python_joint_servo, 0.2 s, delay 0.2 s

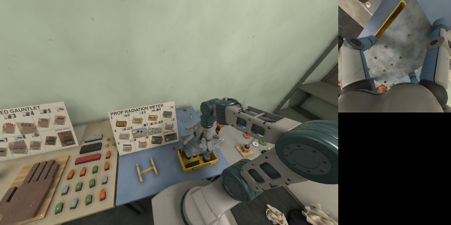R joints 81 -91 -14 132 1 62 9, 324 -123 159, 0 -1 -100, 100 1 0, 123, tips 0 -69 157, 114 0 147, 0 73 157, -113 0 147. Torso joints 592. Base. Camera 21 142 725, 71 -19 -68, -25 -97 0
arm.servo_j([1.410, -1.588, -0.247, 2.302, 0.010, 1.089, 0.156])
arm.gripper.move(0.123)
arm.move_thumb(0.000, -0.069, 0.157)
arm.move_index(0.114, 0.000, 0.147)
arm.move_middle(0.000, 0.073, 0.157)
arm.move_ring(-0.113, 0.000, 0.147)
torso.move(0.592)
base.move(0.000, 0.000, 0.000)

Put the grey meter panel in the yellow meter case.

arm.servo_j([1.425, -1.645, -0.306, 2.379, -0.008, 1.068, 0.214])
arm.gripper.move(0.108)
arm.move_thumb(0.000, -0.053, 0.158)
arm.move_index(0.107, 0.000, 0.152)
arm.move_middle(0.000, 0.046, 0.157)
arm.move_ring(-0.109, 0.000, 0.150)
